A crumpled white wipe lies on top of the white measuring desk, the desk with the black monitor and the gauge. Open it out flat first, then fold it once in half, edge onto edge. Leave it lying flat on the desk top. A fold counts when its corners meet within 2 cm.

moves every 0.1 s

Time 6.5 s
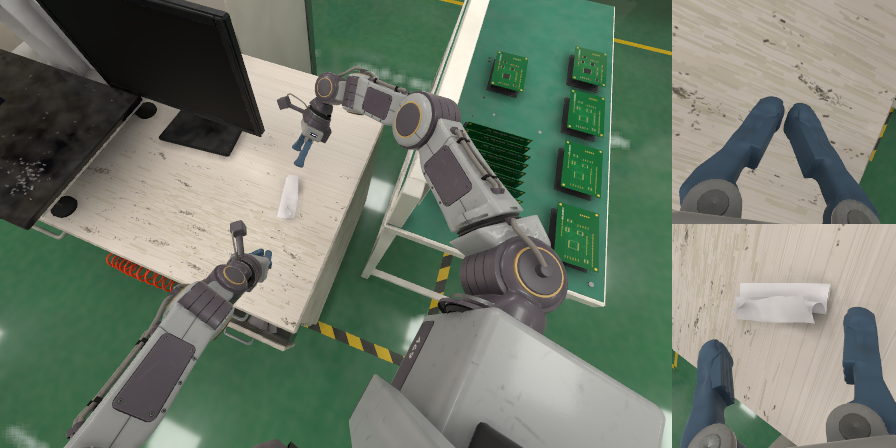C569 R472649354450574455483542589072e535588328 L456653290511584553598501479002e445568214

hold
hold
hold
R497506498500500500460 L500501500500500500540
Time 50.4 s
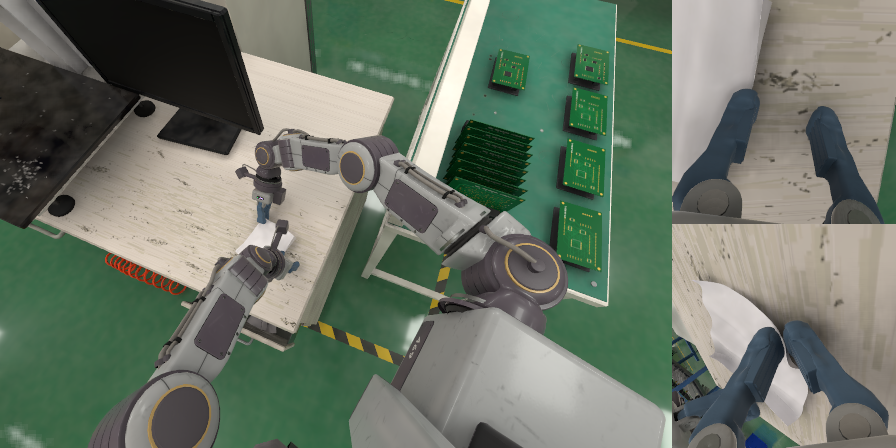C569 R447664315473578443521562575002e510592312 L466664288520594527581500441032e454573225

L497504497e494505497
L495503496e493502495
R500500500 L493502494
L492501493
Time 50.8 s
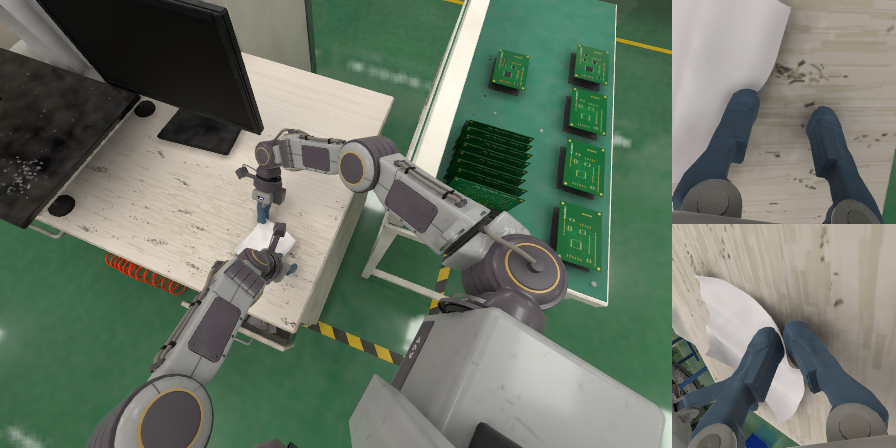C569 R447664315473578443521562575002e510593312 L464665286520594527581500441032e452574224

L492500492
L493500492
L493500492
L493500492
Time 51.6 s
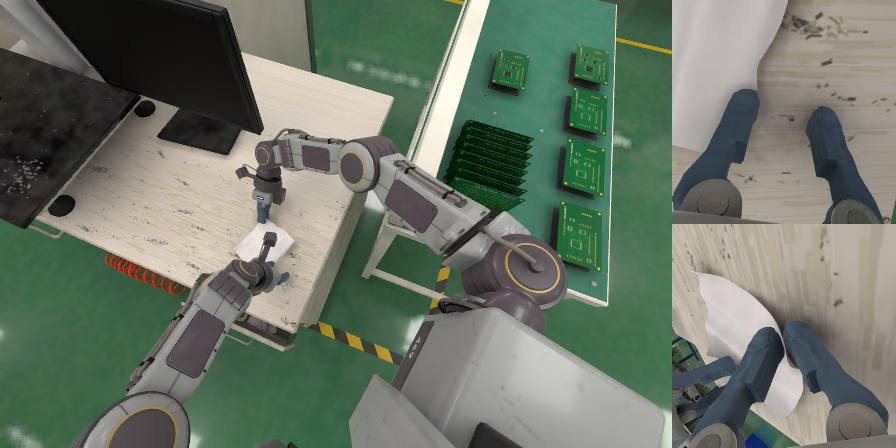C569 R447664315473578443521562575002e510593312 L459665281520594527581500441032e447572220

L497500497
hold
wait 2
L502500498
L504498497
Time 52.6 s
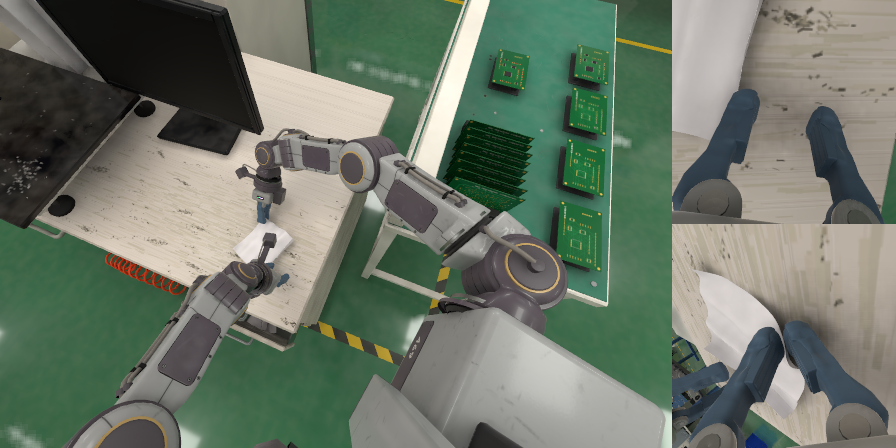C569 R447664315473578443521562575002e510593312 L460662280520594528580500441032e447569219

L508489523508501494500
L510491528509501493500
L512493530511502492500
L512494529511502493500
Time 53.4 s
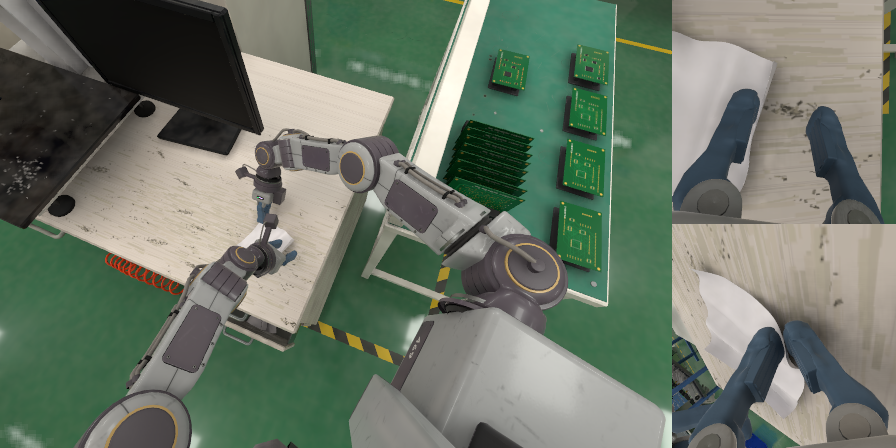C569 R447664315473578443521562575002e510593312 L465658293532585541579500439032e447574220

L500500501
hold
hold
R500500500500500500512
hold
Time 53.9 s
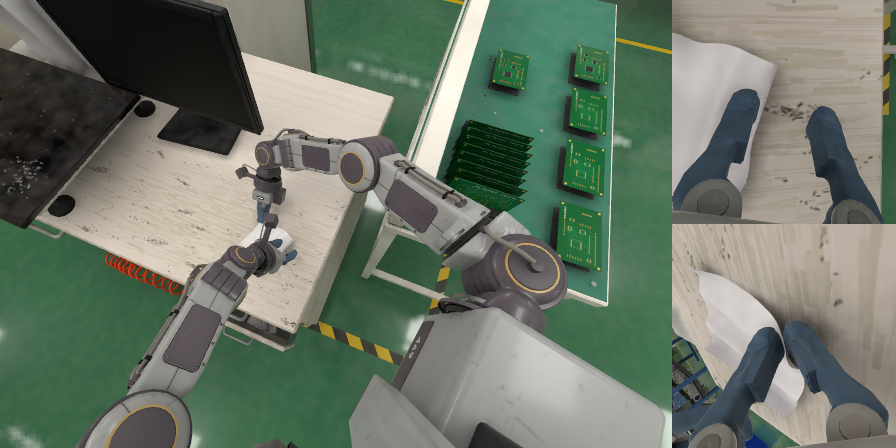C569 R447664315473578443521562575002e510593312 L465658294532585542579500439032e447574220

hold
hold
hold
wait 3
R501496504 L490500498499500500532
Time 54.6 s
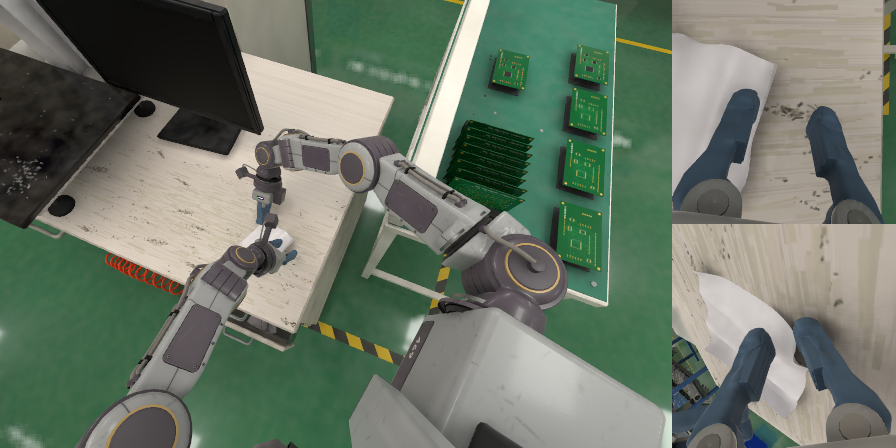C569 R447664315473578443521562575014e510593312 L465658294532585542579500439032e447574220

R503491508 L479499496499501501500
R504488511501499501500 L470499495498501501500
R504486511502497502516 L467498495498501502500
R504486507504492504500 L467499495
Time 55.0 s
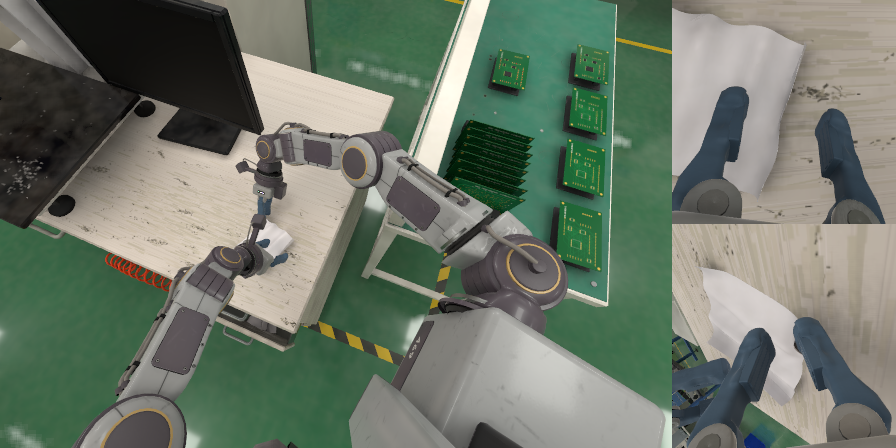C569 R448660318473578444520562576014e511590313 L457657292532586540578500438049e445575219

R504486502506488507500 L467499494498500502500
R503486499508485509500 L467499494498501502500
R503486498509484510500 L468499494497501502500
R503486498509483510500 L474499496
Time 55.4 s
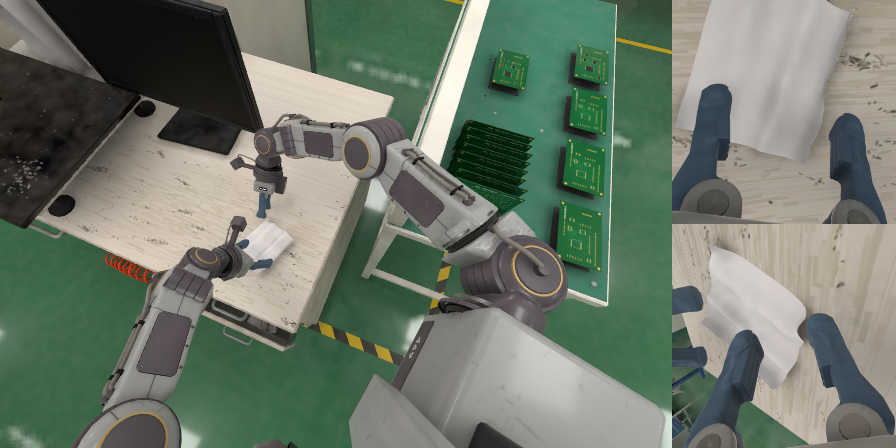C569 R449656318474580446502556583030e512584314 L447657291530588538578500437064e444576218

R503486497509483510534 L481499497
R503489495509483509500 L489500498
R503494493509483509500
R504499491509483510500
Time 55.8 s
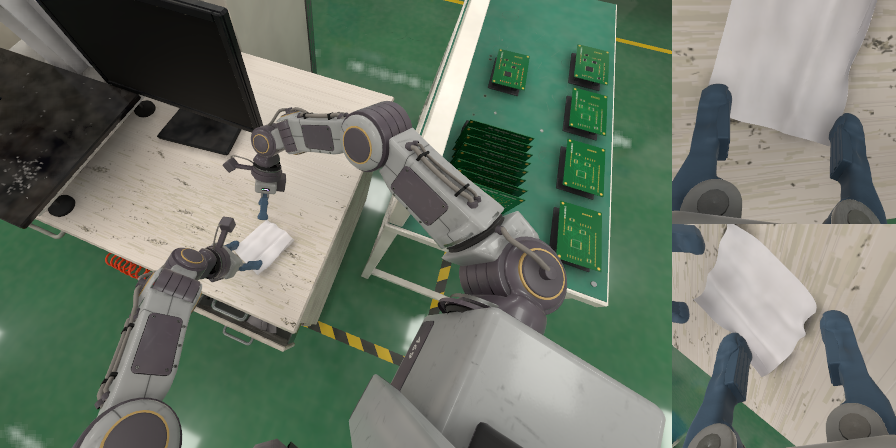C569 R450652317475583450480546587051e511576313 L442657290530588537578500437064e443577218

R504502490509484510500
R504504489509484510500
R503504489509484509500
R503504489509483510500
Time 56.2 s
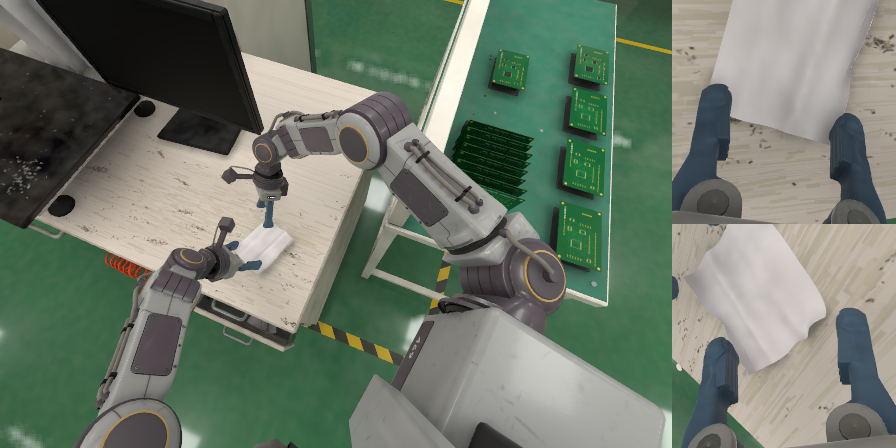C569 R451653313475585454460534585064e509571310 L442657290530588537578500437064e443577218

R503505489509483510500
R504505489509483510500
R503505488509483510500
R503504489509483510500
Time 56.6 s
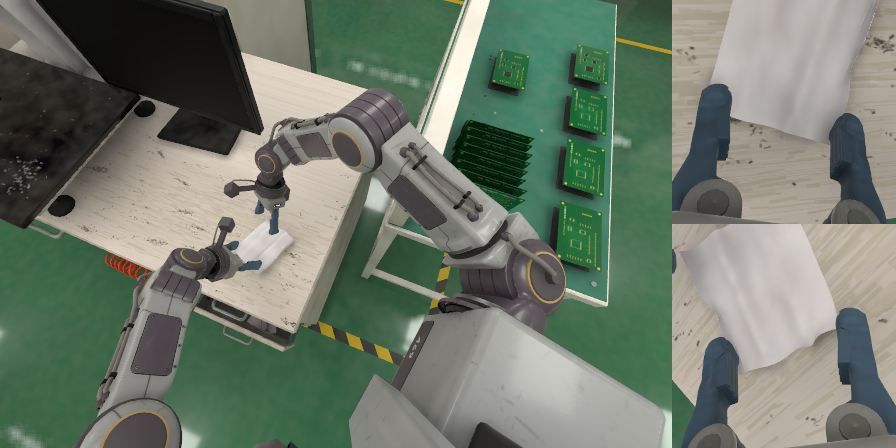C569 R452655310473587458441519578064e507567307 L442657290529588537578500437064e443577218

R503505489509484509500
R503504489509484509500
R503505489509484509500
R502503492506489507500
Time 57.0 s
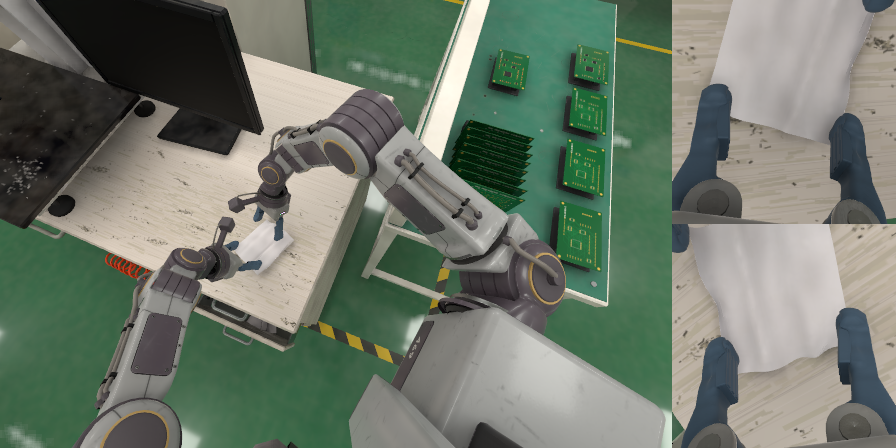C569 R453656306471588462426504567064e504564302 L442657290529588537578500437064e443577218

hold
R501500499501498501500
hold
hold
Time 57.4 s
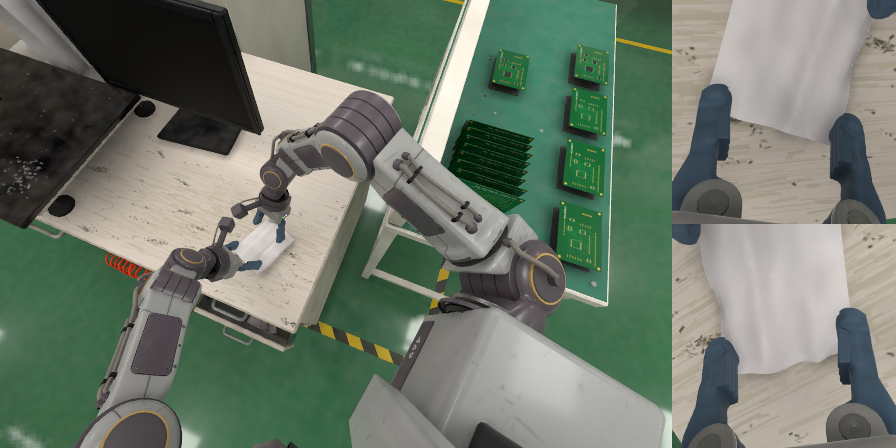C569 R453657305471588463422500563064e503563301 L442657290529588537578500437064e443577218

R499505500500502500500 L499504503500502500500
R499509500500504500500 L499508506500504500500
R499513501500506500500 L499512508500506500500
R499513501500506500500 L500514508500506500500
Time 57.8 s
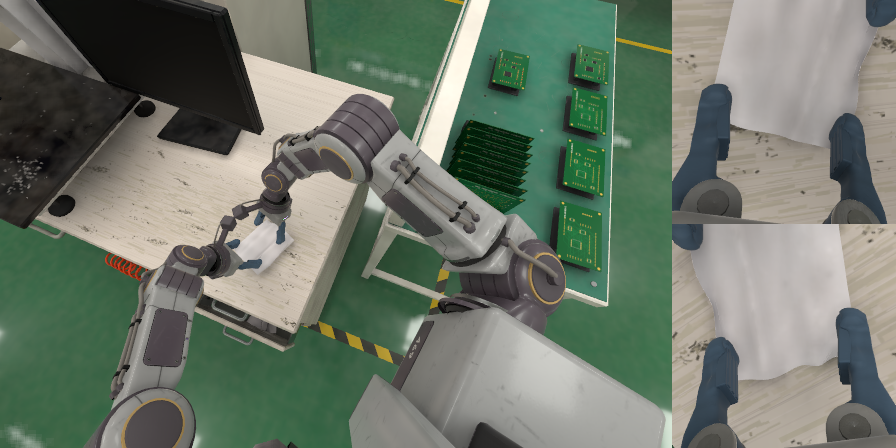C569 R453659305469588465425500566064e503565301 L441660292531588535575500434064e445580219

R500513501500505500500 L501513505500505500500
R500512500 L501512502
R501510499 L502510500
R503509497 L503509498
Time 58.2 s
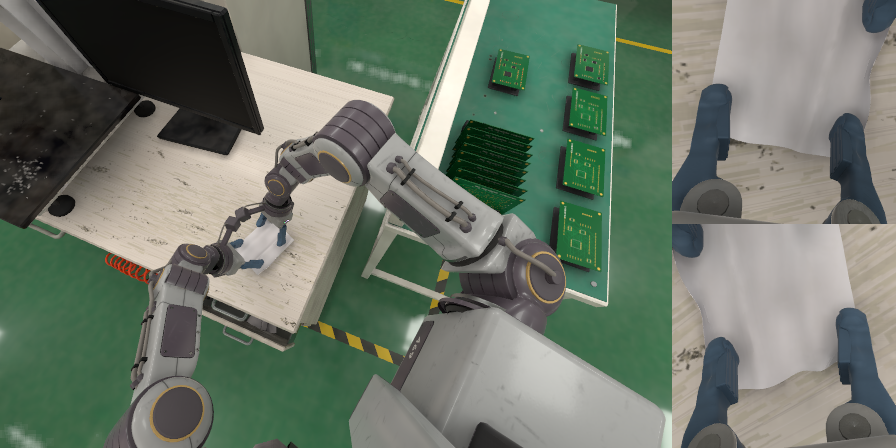C569 R453663305468588466427500569064e503567302 L442663292533588534572500431064e447586221

R505506495 L505506496
R506504494 L506504494
R506503494 L506503494
R506503495 L506502494
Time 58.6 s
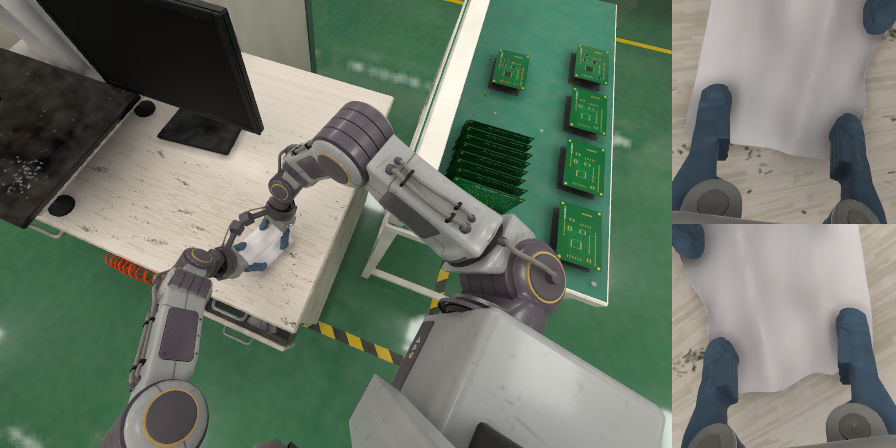C569 R455665303468588466427500569064e502567301 L443665291532588534573500431064e446585220

R506503496 L505503495
R505502496 L505502496
R503502497 L503502497
R502502498 L502502498
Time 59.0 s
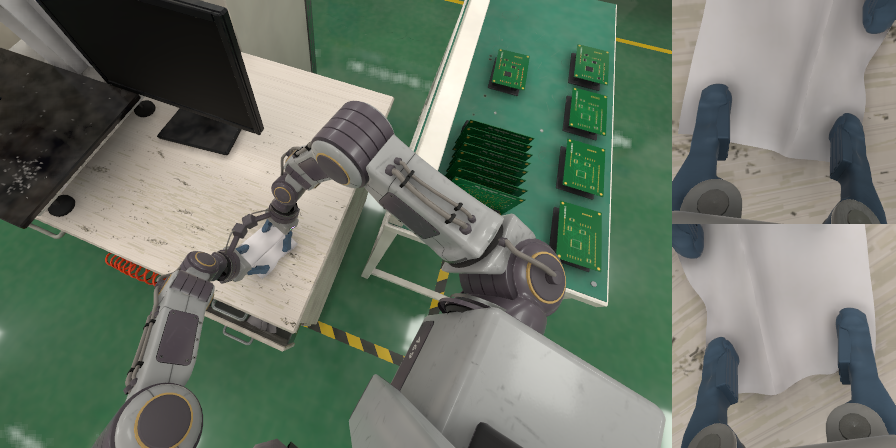C569 R456666302468588466427500569064e502567301 L445666289532588534573500431064e445584220

hold
hold
hold
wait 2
R500497499 L501498500
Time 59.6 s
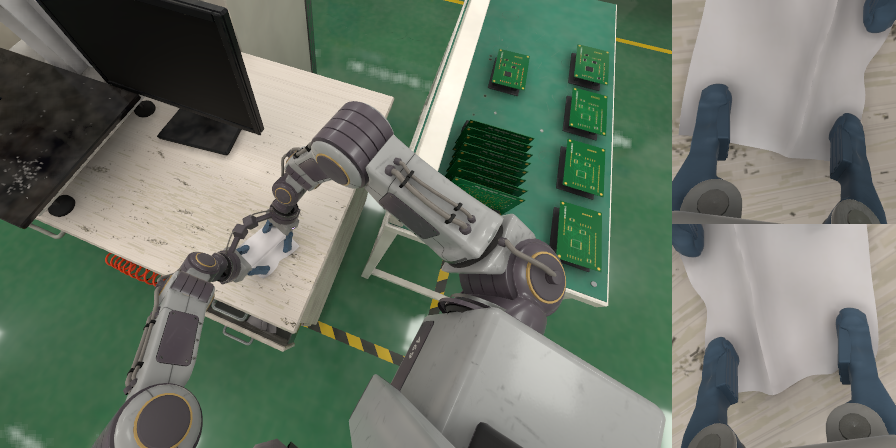C569 R457666302468588466427500569064e502567301 L445666289532588534573500431064e445584220

R501495499500500500490 L501495499500500500490
R502495498499500499490 L502495498499500499490
R502497498499500498490 L502497498498500499490
R503499497498500498491 L503499497498500498488
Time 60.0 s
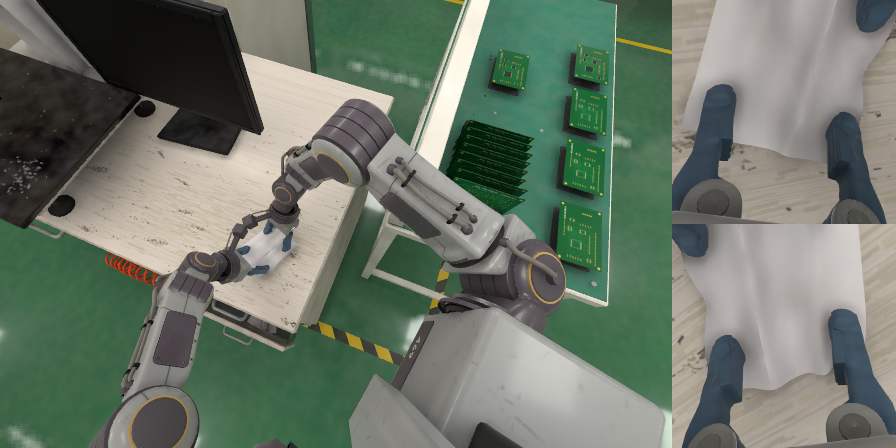C569 R457665301469588465427501569054e502566301 L445665289533588533573499431055e445582219

R503500497498500498500 L504500497498500498500
R503501497498500498500 L503501498498500498500
R502502498 L501502499
R501503500 L500503499
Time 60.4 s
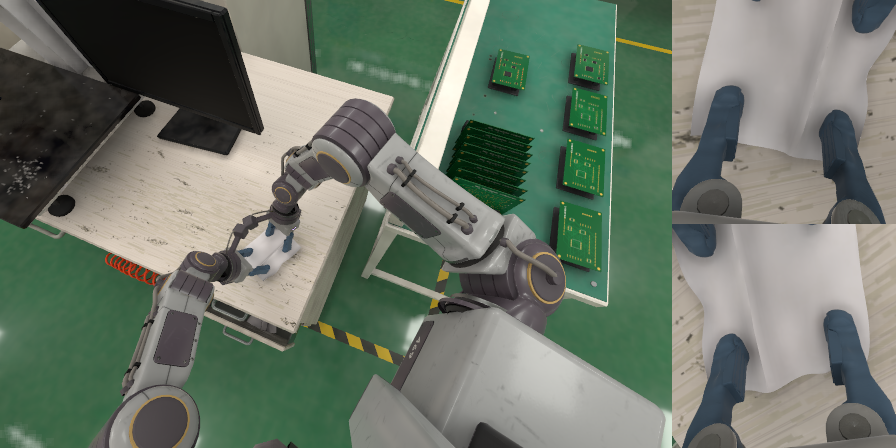C569 R458665300470588464427504569050e502566301 L446665288535588532573496431050e445582220

R500503500 L500503500
hold
hold
hold
R501501499500500500507 L502501498500500500507
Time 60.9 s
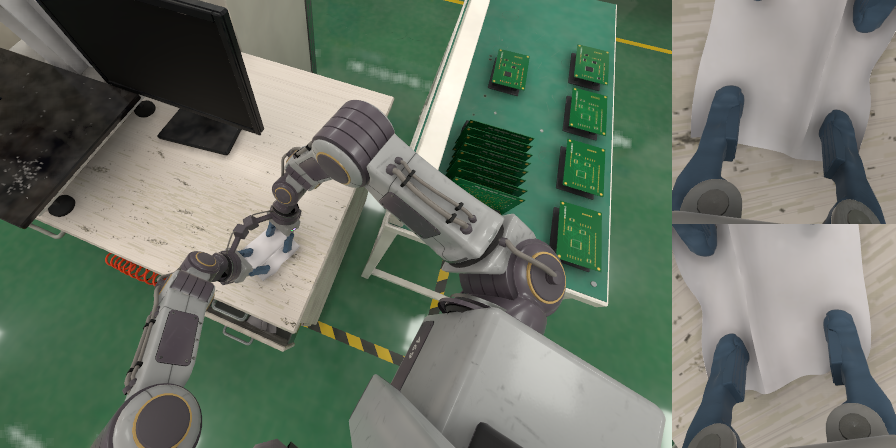C569 R458665300470588463427504569050e502567301 L446665288535588531573496431050e445583220

R502501498500500500515 L503501497500500500515
R504502497 L504502496
R505502496500500500522 L504502496500500500517
R505502496501500501500 L504501496501500500500
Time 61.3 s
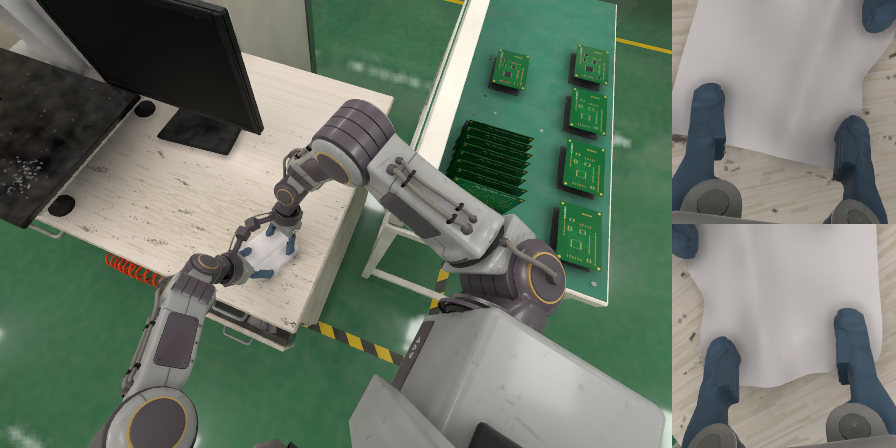C569 R459666299470588464427504569066e502566301 L447666287534588532573496431072e445582219

R504502496 L504501497501500501500
R503501497501500501500 L503501497501500501500
R502501498501500501500 L502501498501500502500
R501501499501500501500 L501502499
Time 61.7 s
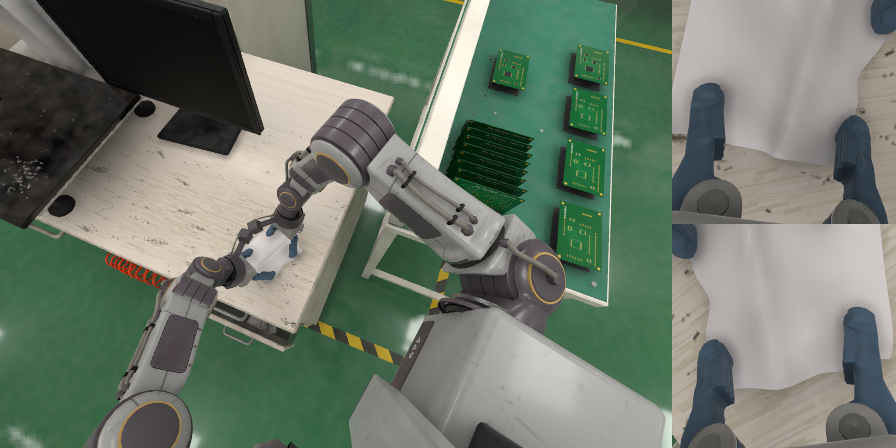C569 R460666299469588465427502569072e502565300 L448666286533588533573499431072e444581219

R500501500502500502500 L500502500501500501500
L500501500501500501500
R500501500
R500501500500500500500
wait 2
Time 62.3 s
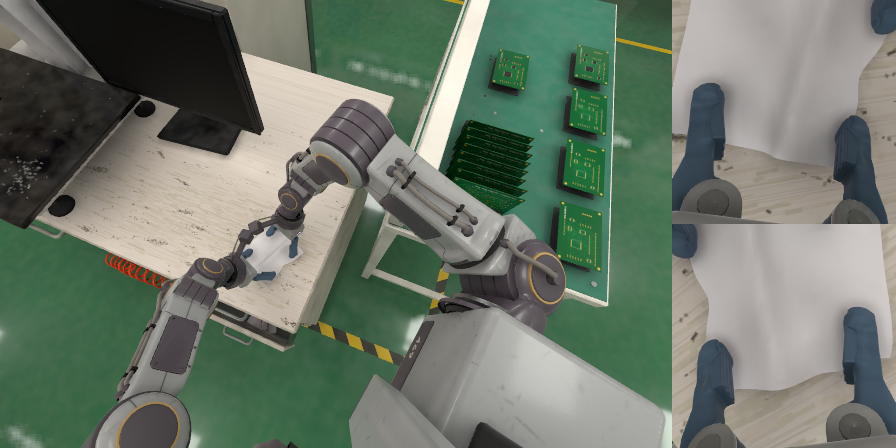C569 R460666299468588466427500569072e502565300 L448666286532588534573500431072e444580218

R499498500503500503500
R498495501505500506500
R497492502507500508500
R498491502508500508489
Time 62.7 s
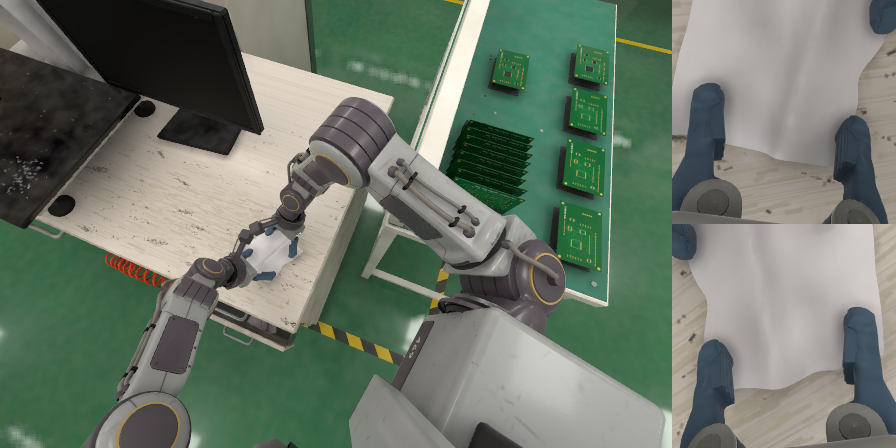C569 R459665299463588470428493569072e502563299 L448666286532588534573500431072e444580218

R500493500506500507500
R503495498505500505477
R505497496503500503500
R506497495502500502471
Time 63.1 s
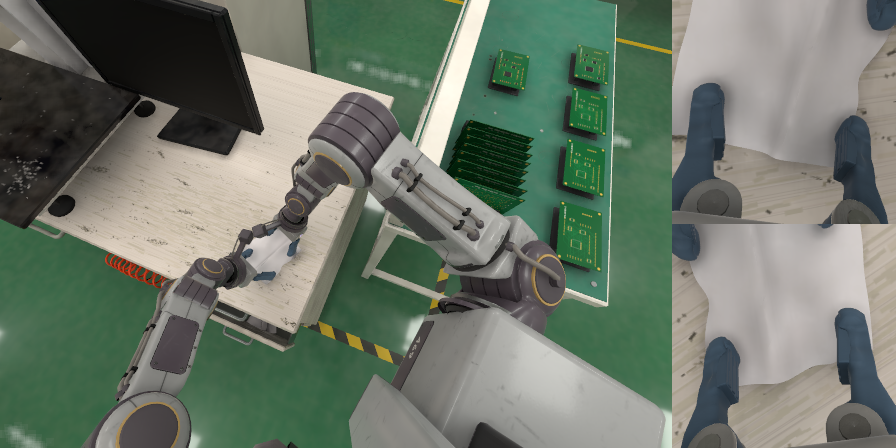C569 R460663299458587476428484568059e502560297 L448666286532588534573500431072e444580218

R506498494502500502500
R506499494502500502476
R506501494
R506501494
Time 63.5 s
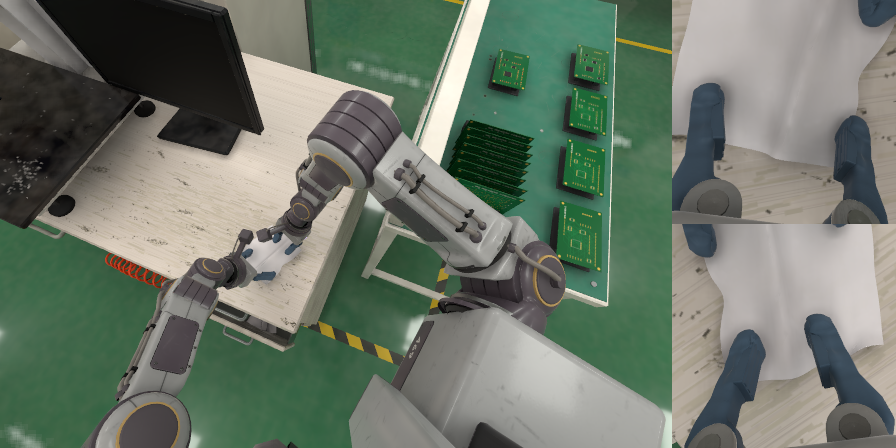C569 R462663297456587478429481568026e502558296 L448666286532588534573500431072e444580218

R506503494497500497500
R505505495493500493500
R504507496491500491500
R504507497491500491500
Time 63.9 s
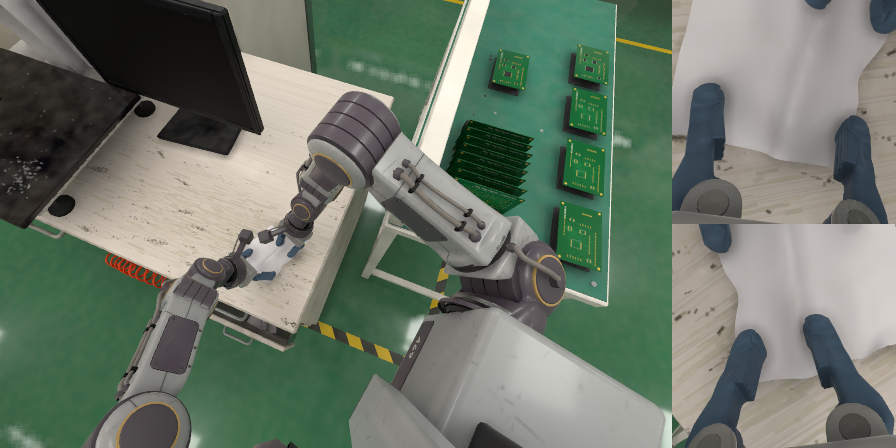C569 R463664295461588473428489568026e502560297 L448666286532588534573500431072e444580218

R503506497493500492500
R502505498495500494500
R501503499497500496500 L499498501503500503500e496498496
R501502499 L499495502505500506500
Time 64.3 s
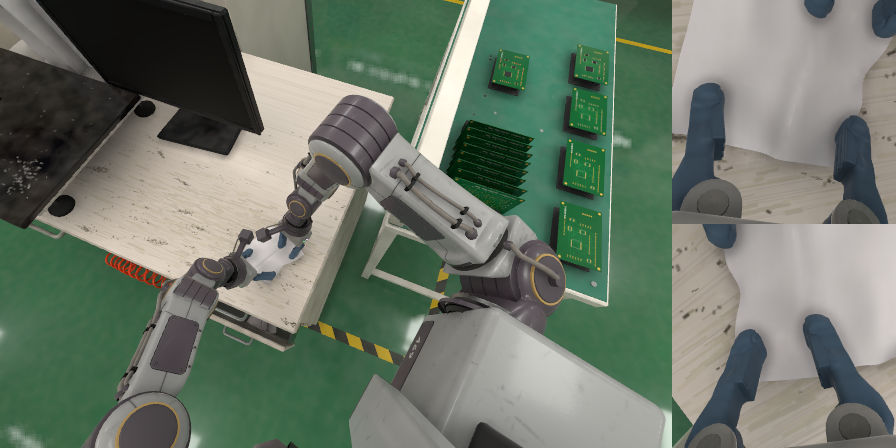C569 R464666294467588467427499569026e502562298 L448666286532588535573501431072e444580218

L498493502507500508500
L498491502508500508490
L500493499506500507489
L502494497505500505478
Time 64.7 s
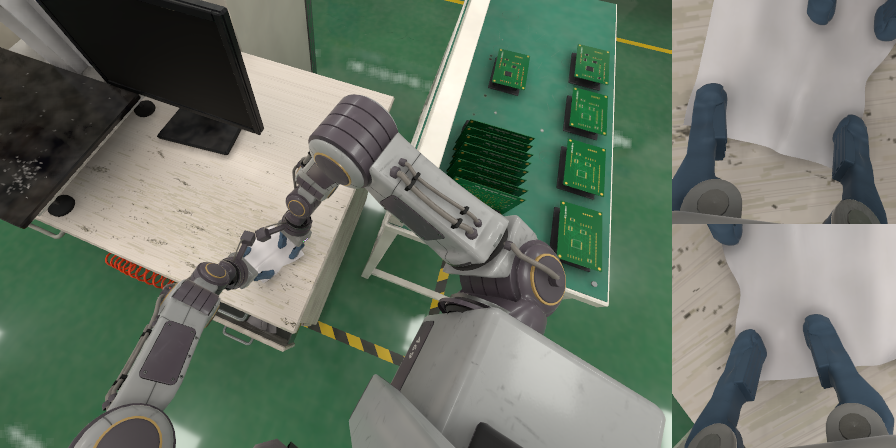C569 R464665294468588466427500569026e502562298 L448663287524588542572513432066e442576216

L505496496503500503500
L505497495502500502479
L506499495502500502500
L507500494502500502482
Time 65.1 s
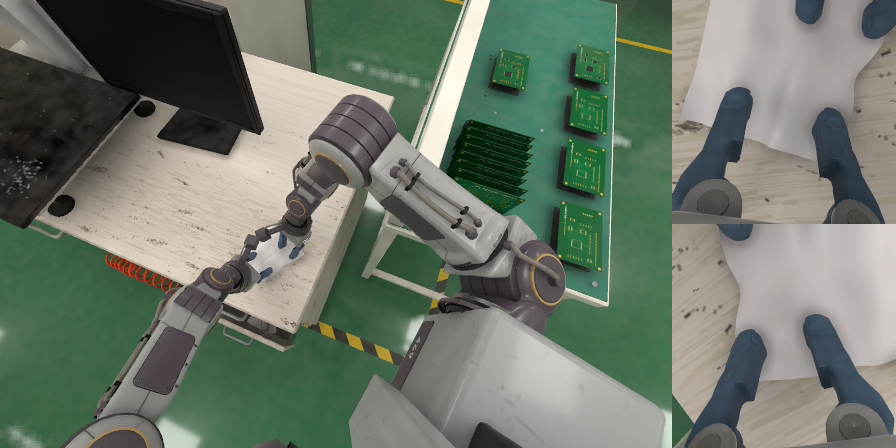C569 R464665294468588466427500569026e502562298 L449662285521587545572517432037e442573215

L507500494
L507501493
L506503494497500497500
L506506494494500493500
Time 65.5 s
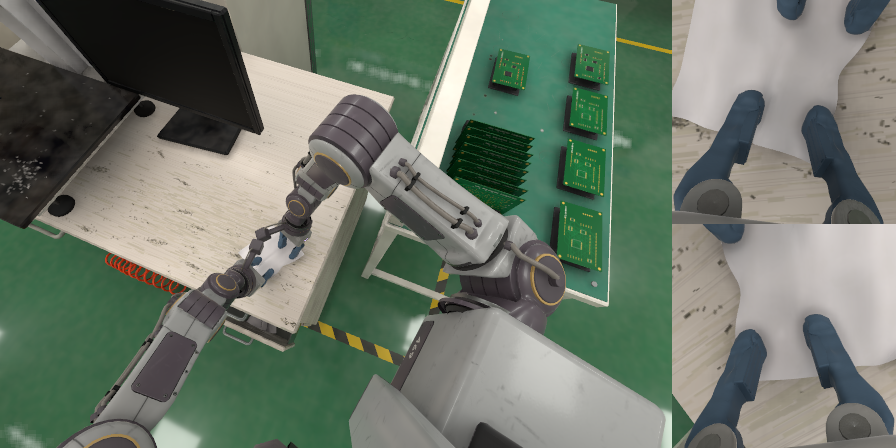C569 R464665294468588466427500569026e502562298 L451663283520587545571518432026e441572214

L505507496492500491500
L504507497491500491500
L503506498492500492500
L502505498494500494500
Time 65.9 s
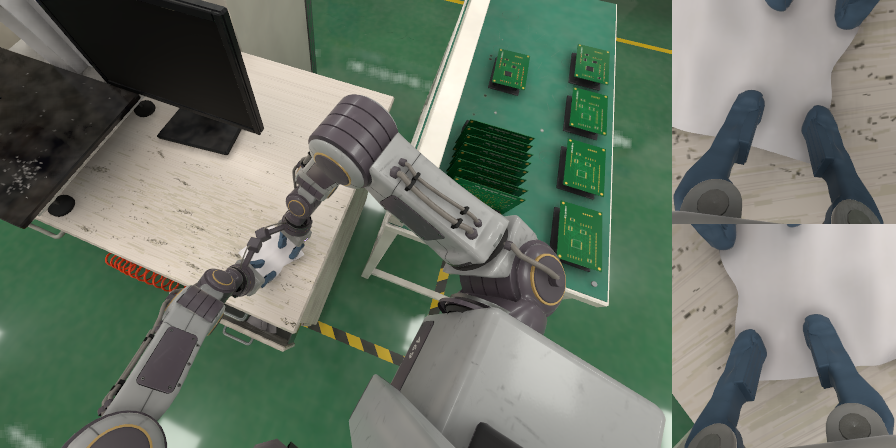C569 R464665294468588466428500569026e502562298 L453665282529588537573505431026e442575216

hold
hold
L501501499499500499500
hold
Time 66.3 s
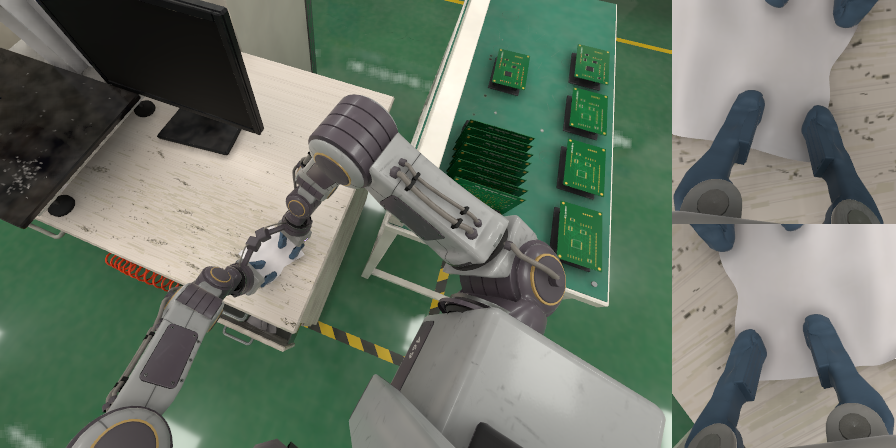C569 R464665294468588466427500569026e502562298 L453665282532588534573501431026e442576216

hold
hold
R500498500 L500498500
R500495500 L500495500
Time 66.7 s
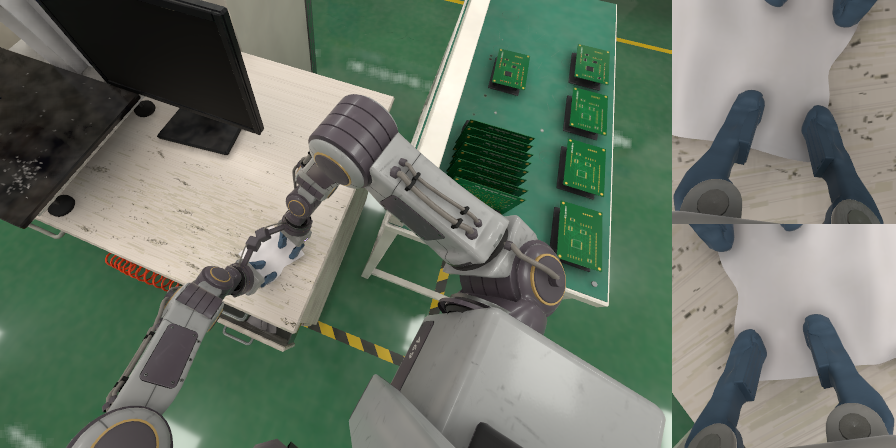C569 R464665294468588466428500569026e502562298 L453665282532588534573500431026e442576216

R500490500 L500490500
R500487500 L500487500
R500484500 L500484500
R500484500 L500484500
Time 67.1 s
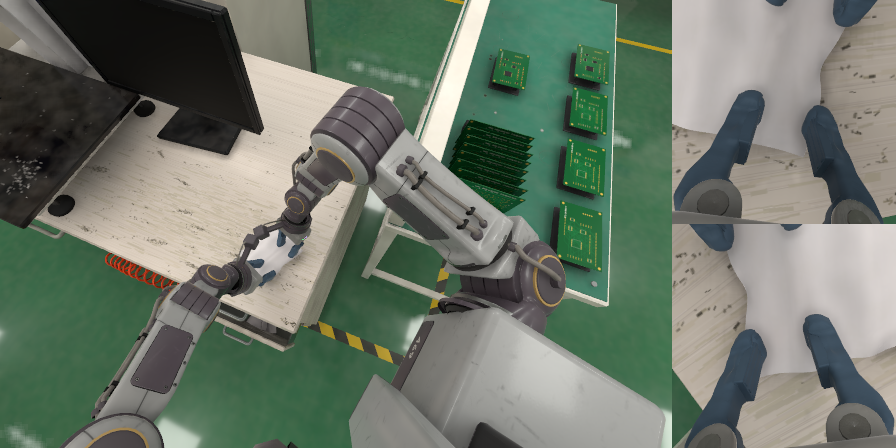C569 R464661294468588466428500569026e503558297 L453661282532588534573500432026e442573215

R500488500 L500488500
hold
hold
hold
hold
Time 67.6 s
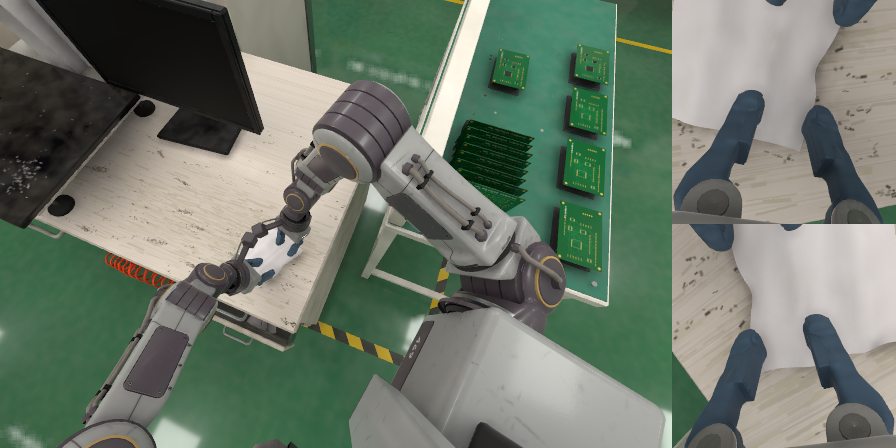C569 R464659294468588466428500569026e503556296 L453659282532588534573500431026e442571215

R502501497504500505492 L502501499504500504492
R505501495508500509500 L505501497508500509500
R507501493511500512500 L507501495512500512500
R508501492512500513500 L508501494513500514500
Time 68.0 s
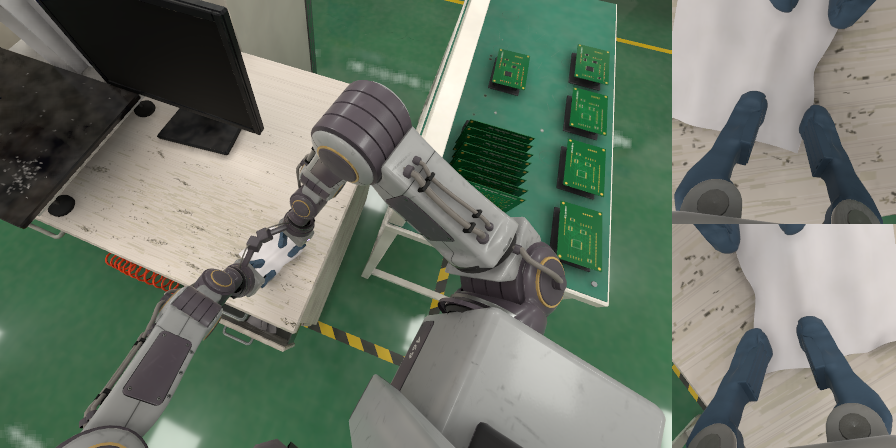C569 R466659293461588472428489568018e503554295 L454659281525588540572510432019e441568214

R508501493513500514500 L508501495513500514500
R508501493513500514500 L509501495513500514500
R508501492513500514500 L509501495513500514500
R508501492512500513500 L508501495512500513500e500499500
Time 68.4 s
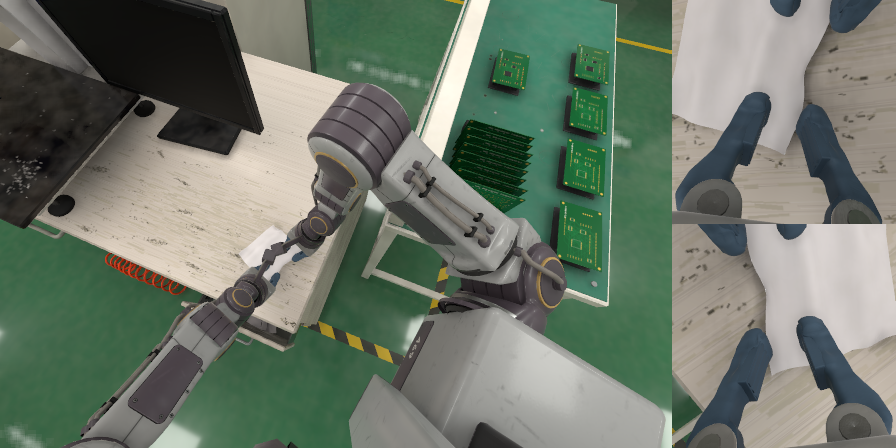C569 R468659291447584485431468565018e502554293 L457659279512584553569532435018e442565213

R506504494509500510500 L505503496509500510500e499502500
R503507498 L503507498
R501509500502500502500 L501510499
R500510500 L500511500
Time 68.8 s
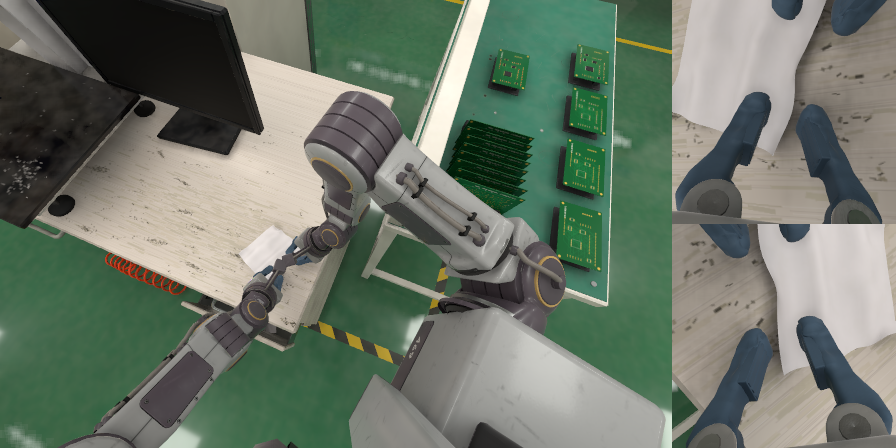C569 R469661289441580492434458562018e501557293 L458661278505580560566543438018e442567213

R499509501 L499509501
R498507502 L498507502
R496504504 L496504503
R496502505 L495502504
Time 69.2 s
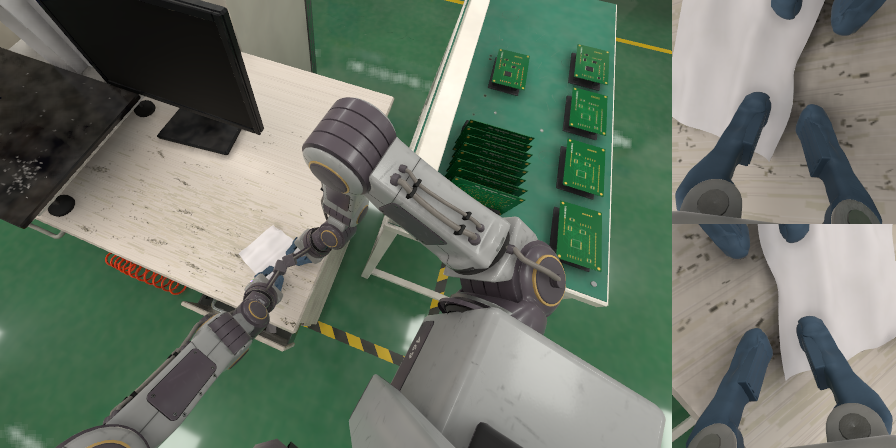C569 R469664290441580492434458562018e500559294 L457664279505580560566543438018e442569214

R496501503
L498500502
hold
R500500500
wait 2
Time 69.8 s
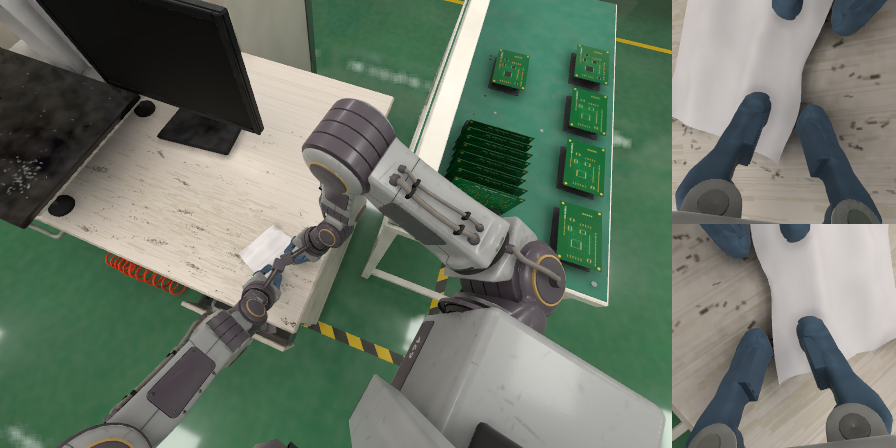C569 R468664290441580492434458562018e500560294 L457664280505580560566543438018e442570214

R500500500500500500488 L500500500500500500488
hold
hold
hold
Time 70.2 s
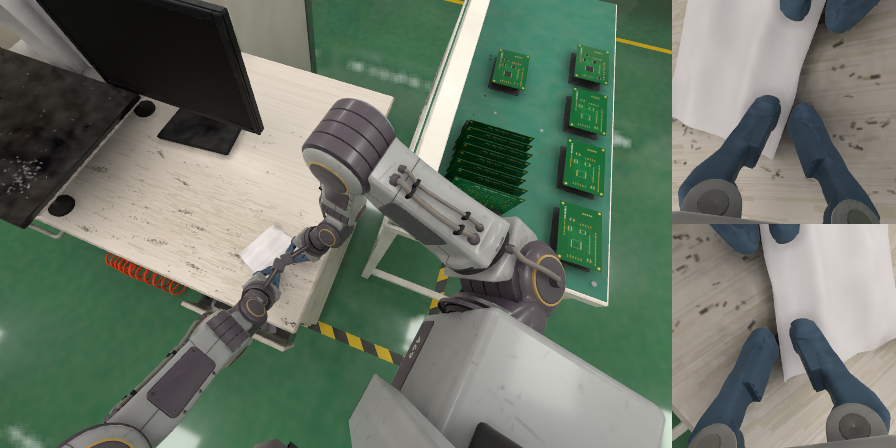C569 R468664290441580491434458562005e500560294 L457664280505580560566543438002e442570214

hold
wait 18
L500500500500500500512
L500501500
hold
